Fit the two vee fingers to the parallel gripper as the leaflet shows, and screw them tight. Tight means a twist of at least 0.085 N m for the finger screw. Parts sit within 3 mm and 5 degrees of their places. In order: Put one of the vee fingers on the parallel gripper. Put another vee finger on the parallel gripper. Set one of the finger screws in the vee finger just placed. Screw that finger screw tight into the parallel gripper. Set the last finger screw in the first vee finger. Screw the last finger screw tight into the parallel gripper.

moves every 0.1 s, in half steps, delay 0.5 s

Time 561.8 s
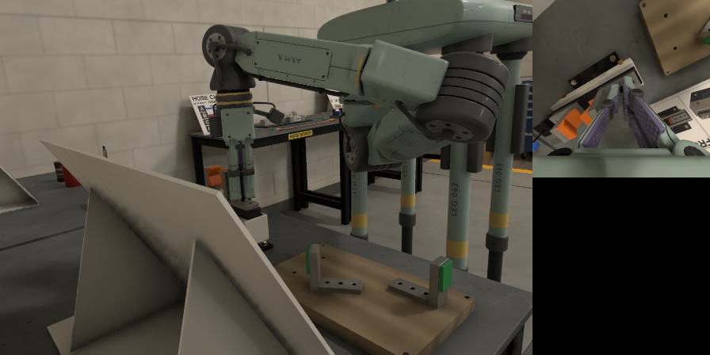C514 R486549416500600500512500401004e563513376

hold
hold
hold
R500500500500500500514
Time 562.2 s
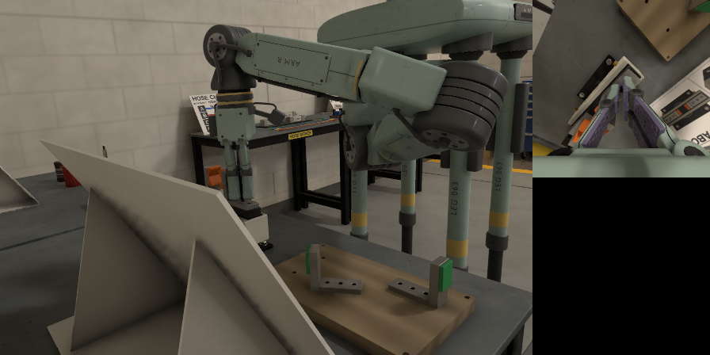C514 R486549416499600500486500401004e562515375

R500500500500500500508
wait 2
R500500500500498500500
R500500500500474500500
R500502500501444498500
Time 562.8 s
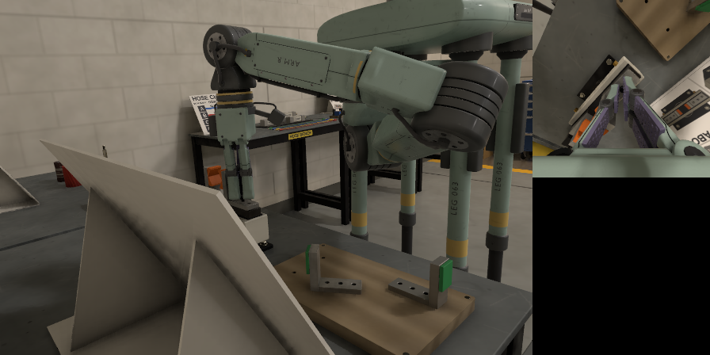C514 R486549416499600500486500401009e562515375

R500500500501426498500
R498498499500416500500e523450521
R498498499499408502500
R500500500500404500500e515468515
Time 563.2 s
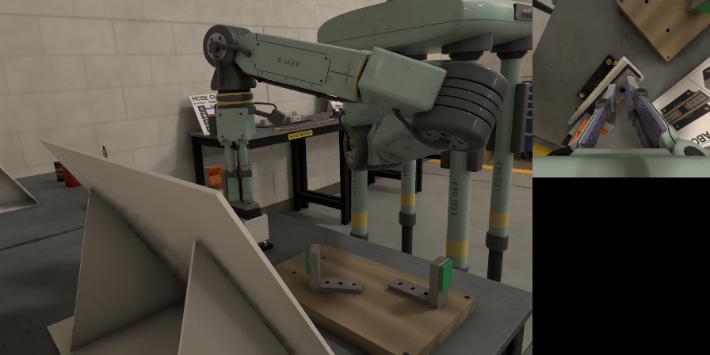C514 R486549416499600500489500401014e562515375

R499500498500400500500e503492503
R499500498500398500500e502498501
R498500499499398502500e502500501
R500498500499400502500e501502498
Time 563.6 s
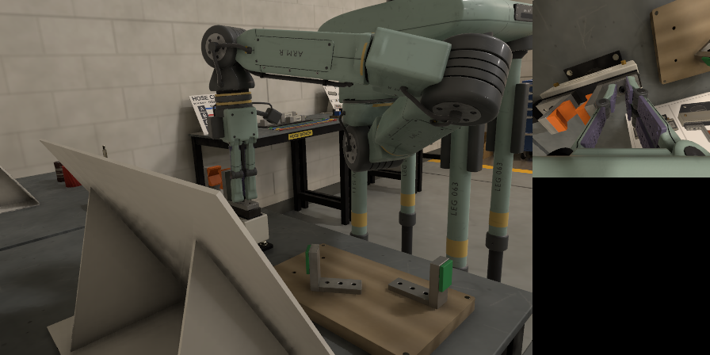C514 R486549416500600500554500416014e567504379

R501500498500404500500e501504498
R501500498500408500500e503496503
R501500498500414500500e503496503
R501498498500424500500e502498501
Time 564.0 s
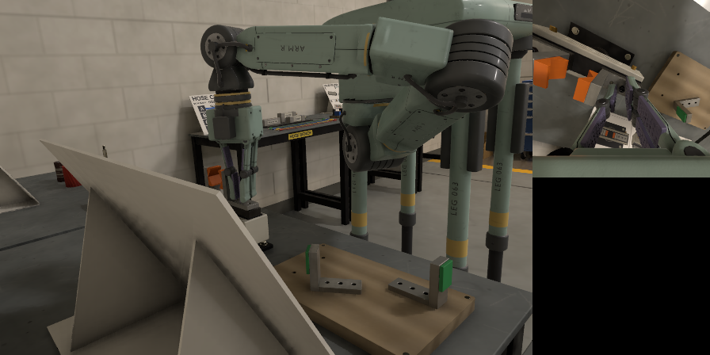C514 R486549415500600500594500466014e567503380

R500500500500452500500
R500500500500480500500
hold
R500500500500500500486
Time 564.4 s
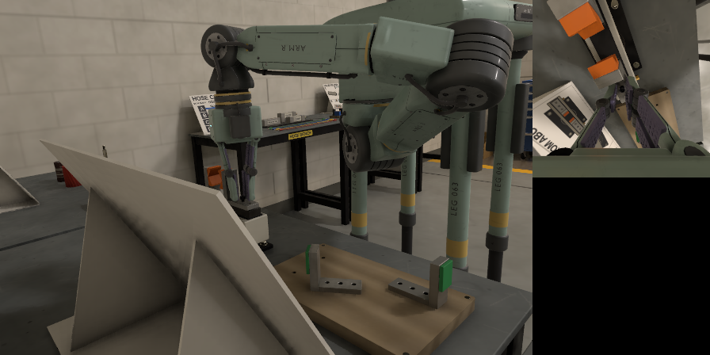C514 R486549415500600499593500537014e568502380

hold
hold
hold
hold
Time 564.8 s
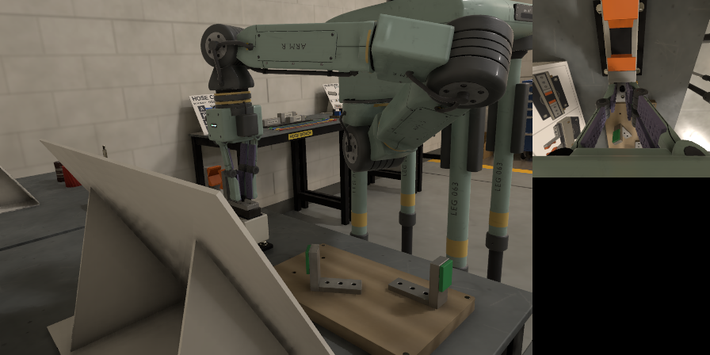C514 R486548415500600500578500562014e568501381

hold
hold
hold
R500500500500530500500
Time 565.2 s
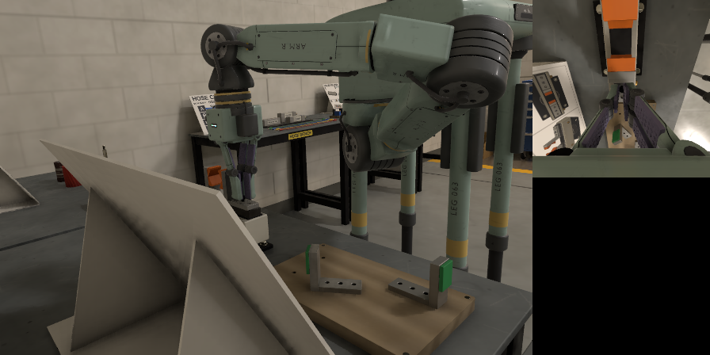C514 R486549415500600500578500562006e568501381

R500502500500562500500
R500502500500580500500
R500502500500588500500
R500502500500592500500e487528488
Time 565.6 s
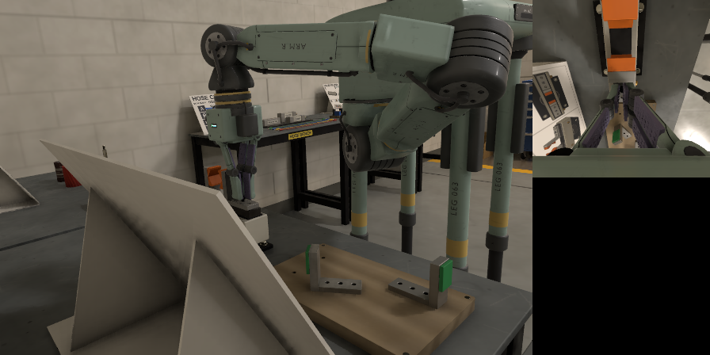C514 R486549415500600500578500562005e568501381

R499502502500598500500e500500500
R501502502500602500500e500500500
R502502501501602498500e500500500
R502502501501600498500e498502499
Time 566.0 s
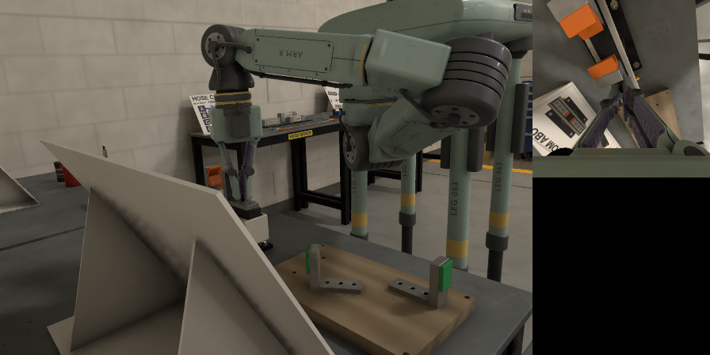C514 R486549415500600499599500511004e564511376

R502502501500600500500e500502500
R502502501500596500500e499504498
R502502501500592500500e500502500
R502502501500582500500
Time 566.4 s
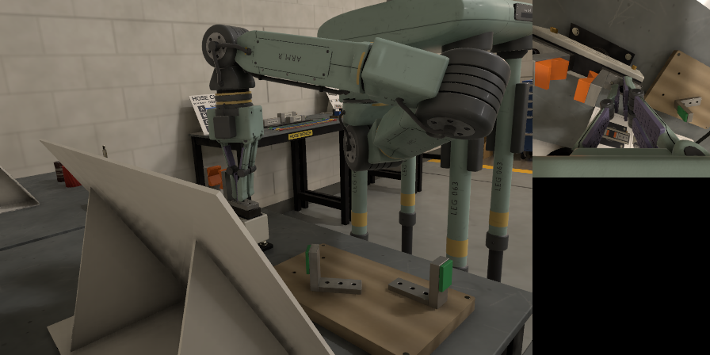C514 R486549416499600500586500448004e564511376

R502502501500572500500
R502502501500542500500
hold
hold
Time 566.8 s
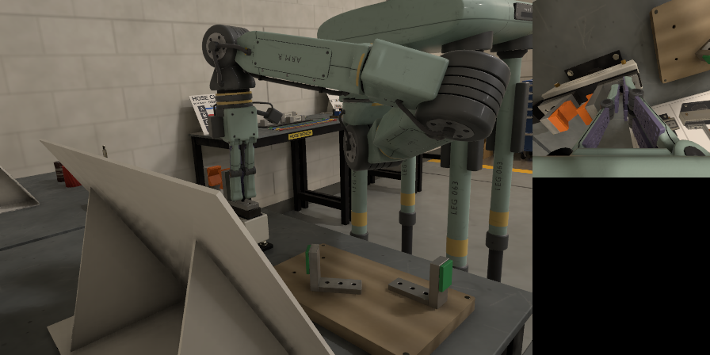C514 R486549416500600500529500404004e564512376

R502502501501500498514
R502502501501500498508
hold
hold
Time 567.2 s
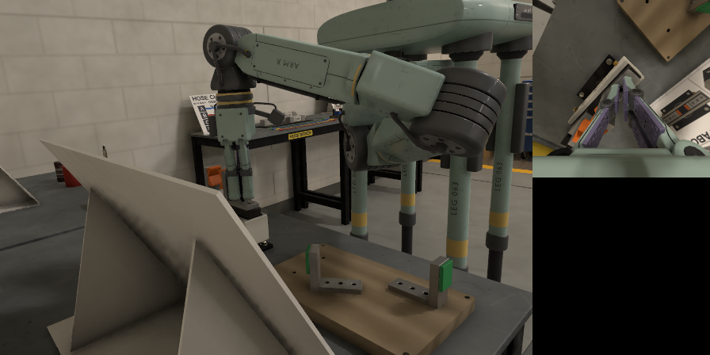C514 R486549416499600500487500401004e561517374

R500498500500494500500
R498498499500468500500e510476507
R498500499500440500500
R498500499500422500500
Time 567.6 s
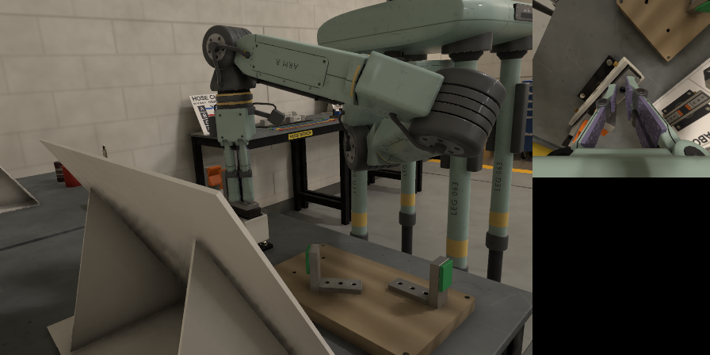C514 R486549416500600500486500401014e561517374

R498500499500414500500
R498498499500408500500e524446526
R498498499499402502500e517460520
R501500498499398502500e509486507
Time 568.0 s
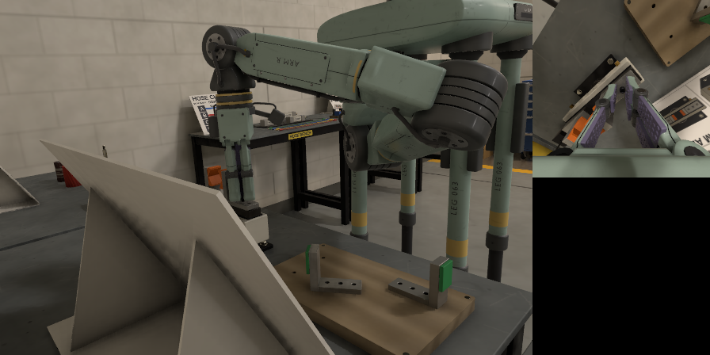C514 R486549416500600500510500401014e563512376

R501502498500398500500e502500501
R499500498500398500500e500502500
R499498498500400500500e500500500
R501498498500406500500e499504498
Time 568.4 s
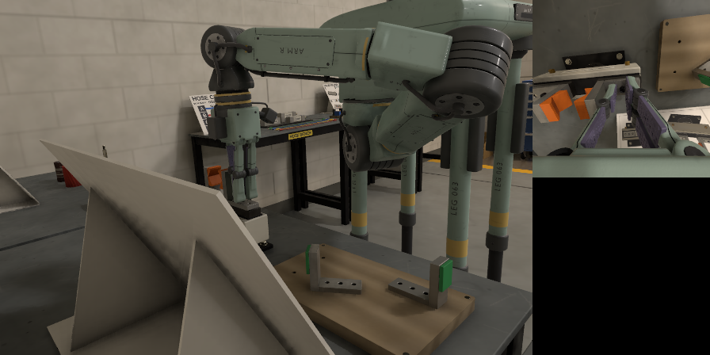C514 R486549416500600500564500423014e567505379

R501500498500410500500e503494503
R500500500500416500500e502498501
R502500501500428500500
R500502500500458500500
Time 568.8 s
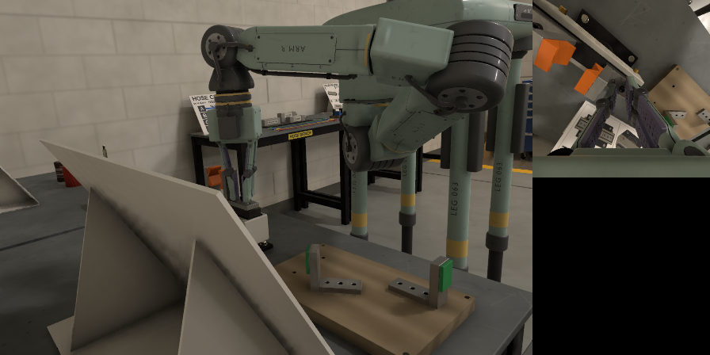C514 R486549415500600500600500498014e567503380

R500500500500486500500
hold
R501500498500500500486
hold
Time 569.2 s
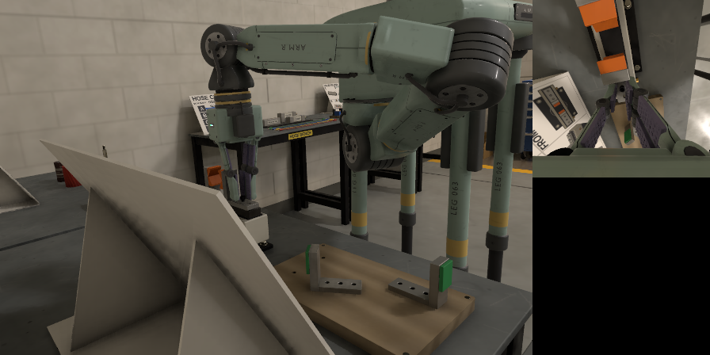C514 R486549415500600500582500557014e568502381

hold
hold
hold
hold
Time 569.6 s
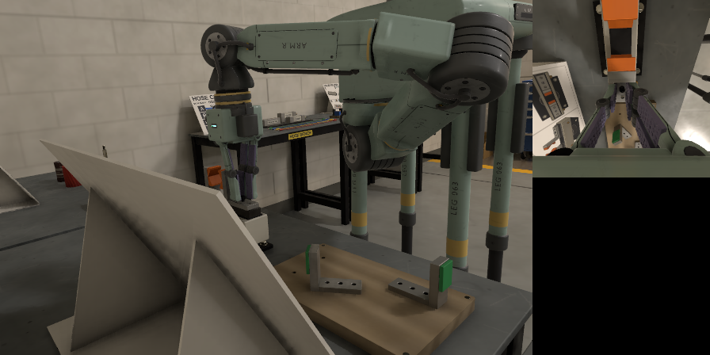C514 R486549415500600500578500562014e568500381

hold
hold
R500500500500530500500
R500500500500562500500
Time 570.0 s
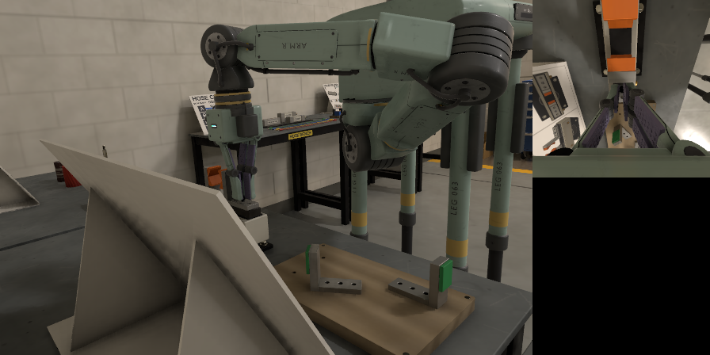C514 R486549415500600500578500562005e568501381

R500502500500580500500
R500502500500588500500
R499500502500594500500e485534485
R499500502500596500500e491518493
R501500502500598500500e501504498
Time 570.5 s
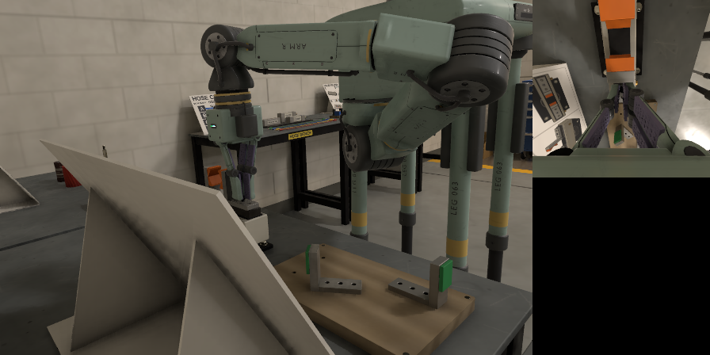C514 R486549415500600500584500555005e568502380

R502500501500604500500e506492502
R502500501500602500500e502498501
R502500501500598500500e502498501
R502500501500596500500e497508497
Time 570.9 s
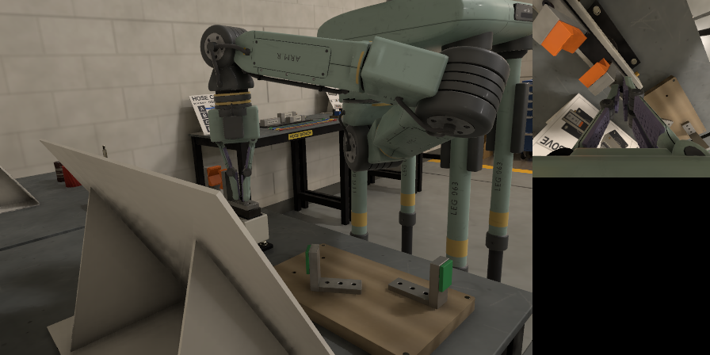C514 R486549415500600500600500492004e564511376

R502500501500592500500e500500500
R502500501501586498500e496508499
R502500501500572500500
R502500501500542500500
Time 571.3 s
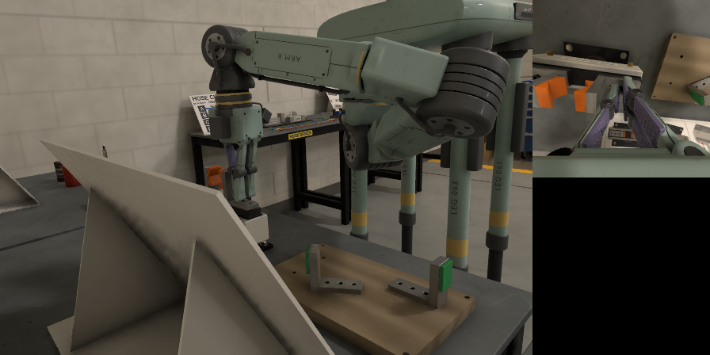C514 R486549416500600500568500426004e564511376

R502500501500514500500
hold
hold
R500500500500498500514
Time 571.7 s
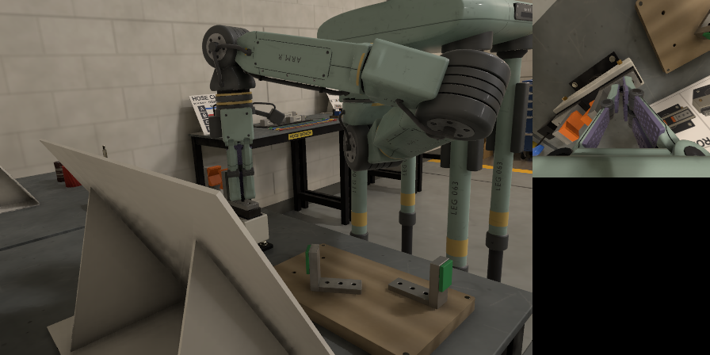C514 R486549416500600500506500400004e563512376

R500500500500498500508
hold
R500502500
R500502500500496500500
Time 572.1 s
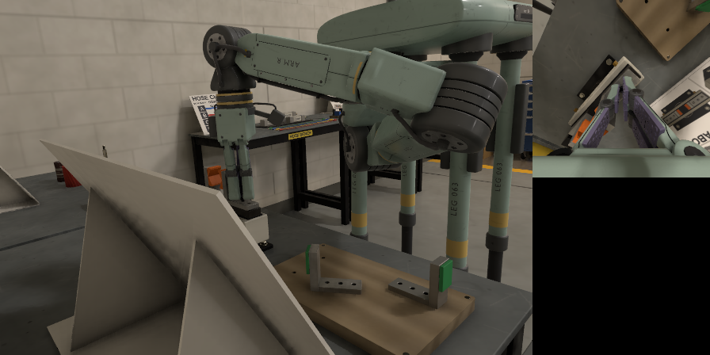C514 R486549416500600500486500401004e562515375

R500500500500470500500
R500498500500440500500e517462513
R498498499500422500500
R498500499500412500500
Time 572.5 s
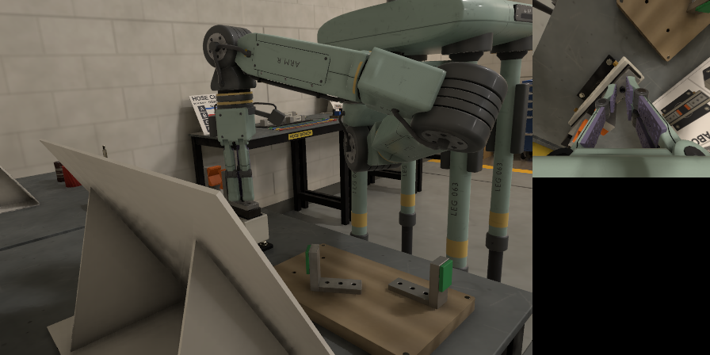C514 R486549416500600500487500401014e562515375

R498500499500408500500
R498500499502402501500e513470514
R499498498501400502500e504496501
R501500498500398500500e503496503
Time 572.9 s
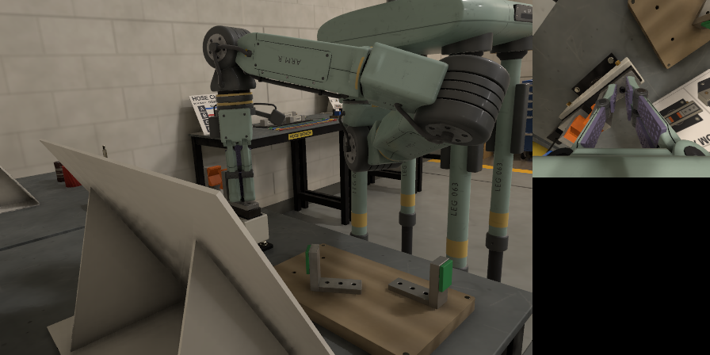C514 R486549416500600500509500400014e564512376

R501500498500400500500e499500502
R499500498500400500500e499506498
R499500498500406500500e499502498
R501500498500410500500e499506498
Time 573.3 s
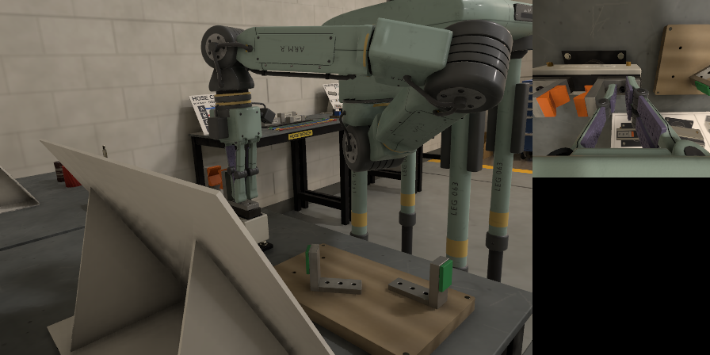C514 R486549416500600500571500430014e567503380

R502500501500416500500e503496503
R500500500500428500500e505492504
R500500500500456500500
R500500500
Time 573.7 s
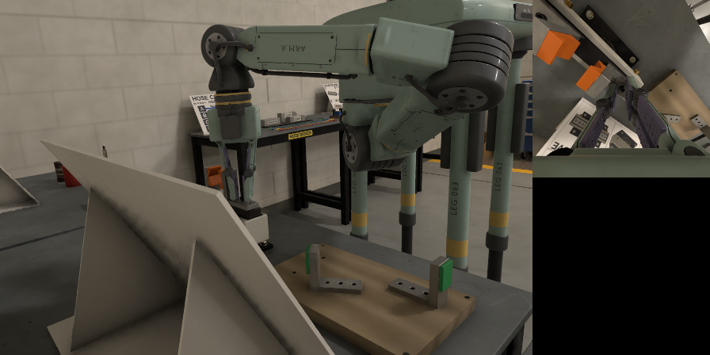C514 R486549415500600500600500498014e567503380

hold
R500500500500500500486
hold
hold
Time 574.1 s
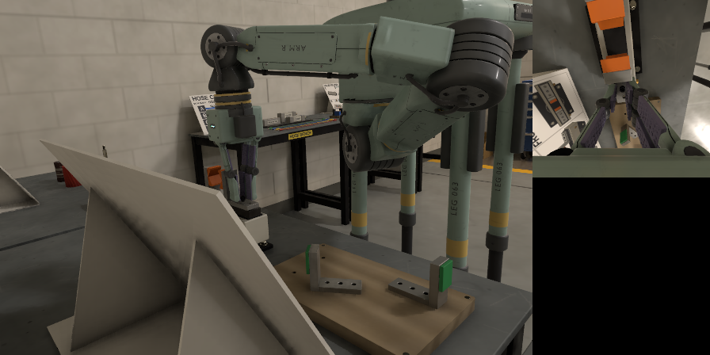C514 R486549415500600500582500557014e568502380

hold
hold
hold
hold
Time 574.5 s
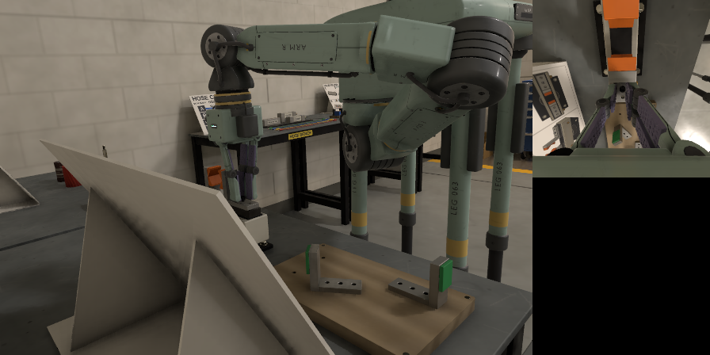C514 R486549415500600500578500562014e568502381

hold
R500500500500532500500
R500500500500564500500
R500500500500580500500
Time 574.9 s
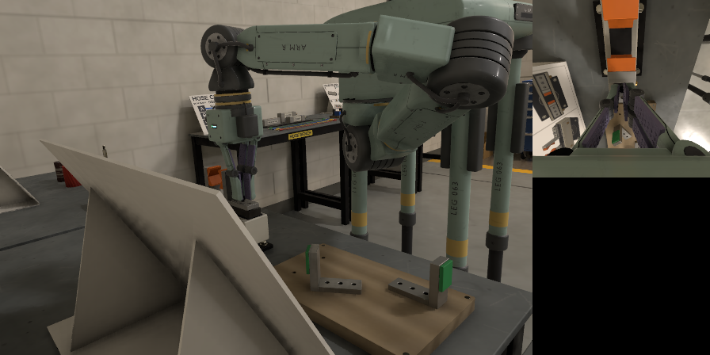C514 R486549415500600500578500562005e568502381

R500500500499586502500
R500500500500592500500e488524490
R500500500500596500500e499498502
R500500500500602500500e500500500
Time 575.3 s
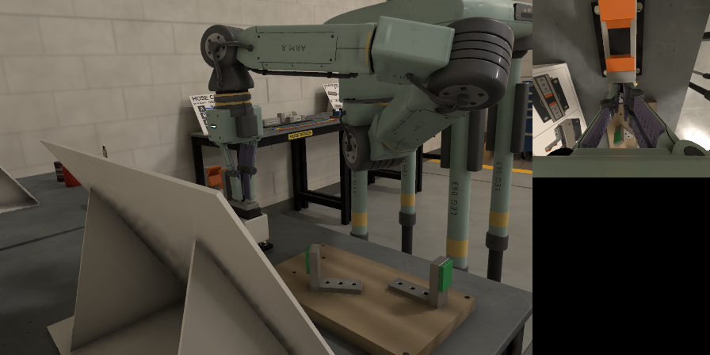C514 R486549415500600500584500555005e567503380

R500500500500602500500e500498500
R502500501500602500500e498500499
R502500501500598500500e500500500
R502500501500596500500e500504500
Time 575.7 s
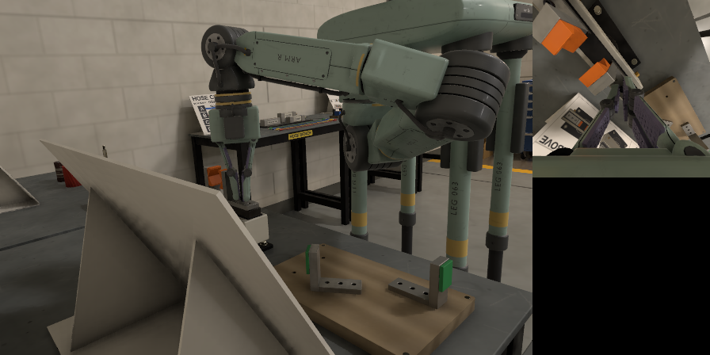C514 R486549415500600500599500484004e564511376

R502500501500590500500e500502500
R502500501500584500500
R502500501500572500500
R502500501500544500500
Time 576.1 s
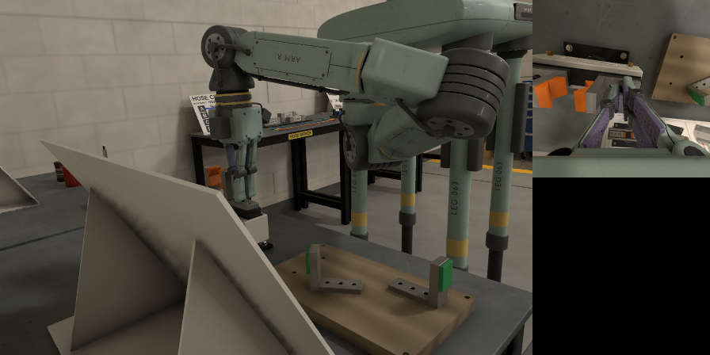C514 R486549416500600500568500427004e564512376

hold
hold
hold
R500500500500500500514
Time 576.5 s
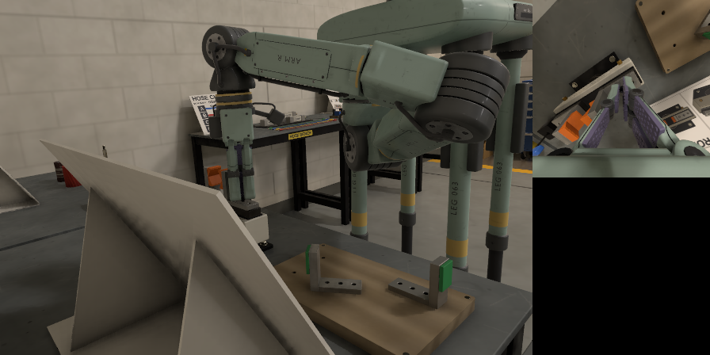C514 R486549416500600500506500400004e563514375

R500500500500500500508
hold
hold
R500500500500482500500e507484504
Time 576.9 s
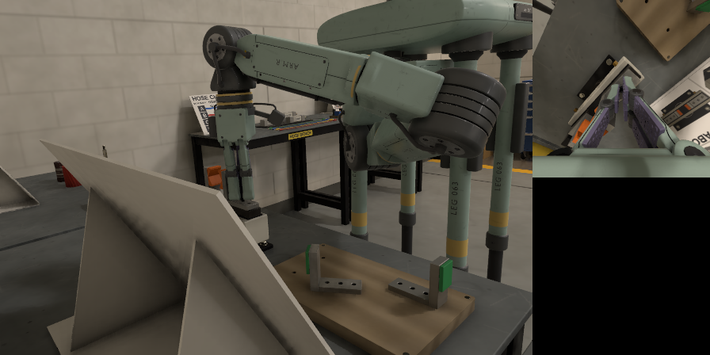C514 R486549416500600500486500401004e561517374

R500500500500454500500
R500498500500430500500
R498500499500418500500e522454519
R498500499500408500500
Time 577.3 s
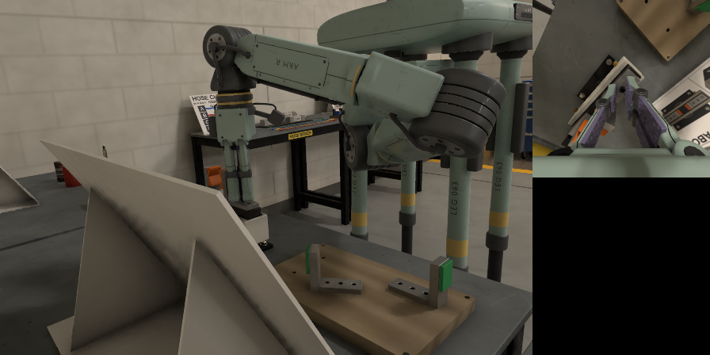C514 R486549416500600500486500401014e561517374

R498498499500404500500
R498498499500400500500e511474513
R499500498499398502500e502502501
R499500498499400502500e504500501
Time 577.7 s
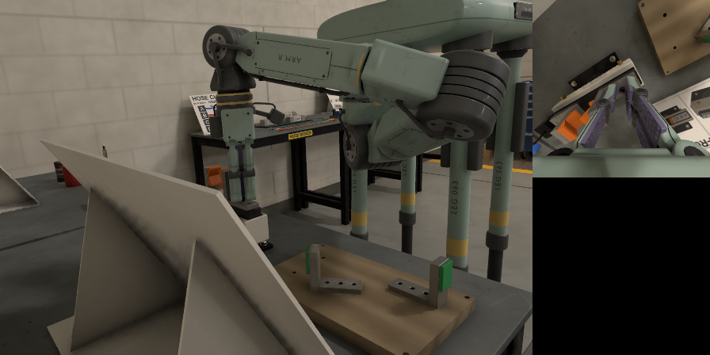C514 R486549416500600500524500403014e564512376

R501500498500398500500e502498501
R501500498500402500500e499506496
R498502499502408501500e502500499
R500500500500412500500e504496501
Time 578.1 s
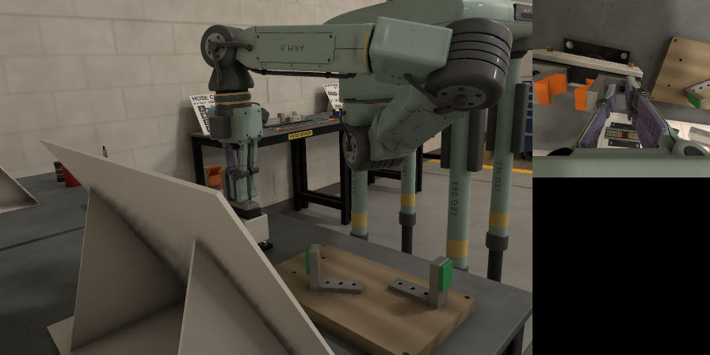C514 R486549416500600499583499444014e567502380

R502500499500418500500e503496503
R501500498500442500500
R501500498500474500500
R500500500
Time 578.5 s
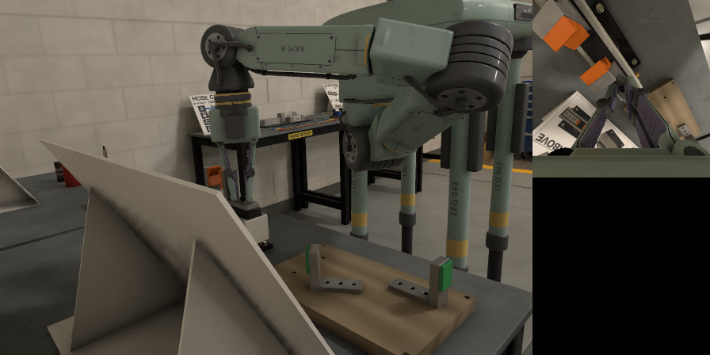C514 R486549415500600500599500515014e567503380

hold
R500500500500500500486
hold
hold
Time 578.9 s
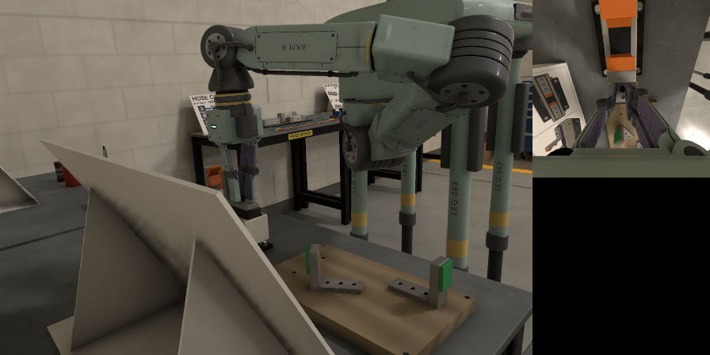C514 R486549415500600500579500562014e568501381

hold
hold
hold
hold
hold
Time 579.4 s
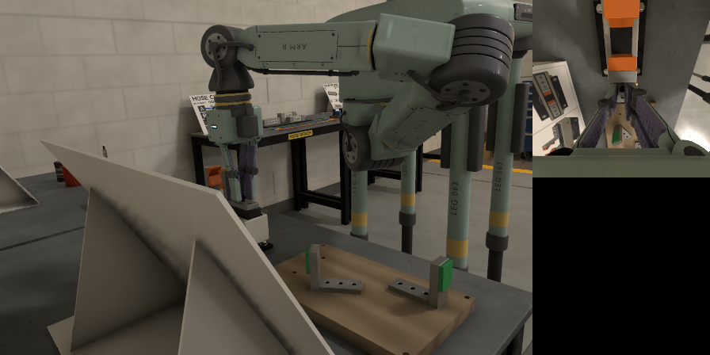C514 R486549415500600500578500562007e568501381

R500500500500532500500
R500500500500564500500
R500500500500580500500
R499500502500586500500
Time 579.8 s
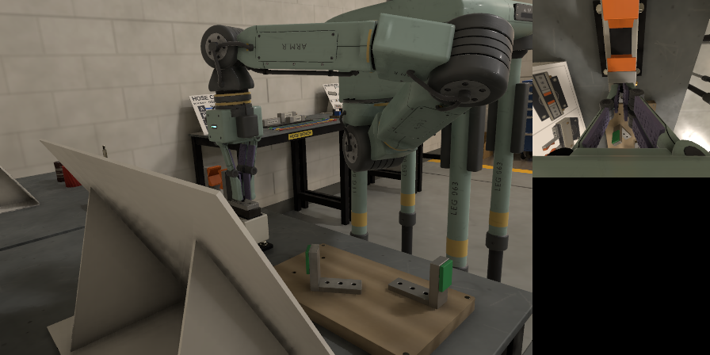C514 R486549415500600500578500562005e568501381

R499500502500594500500e485532487
R499500502500598500500e493516494
R502500501500600500500e501502498
R502500501500604500500e506492502
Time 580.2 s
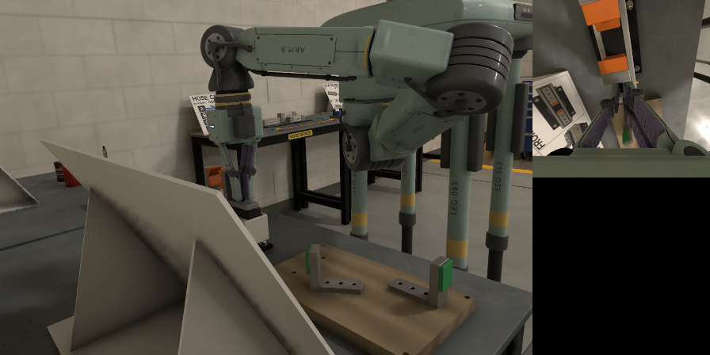C514 R486549415500600500591500542005e567505379

R502500501500602500500e502498501
R502500501500600500500e502498501
R502500501500596500500e499506498
R502500501500588500500e500500500
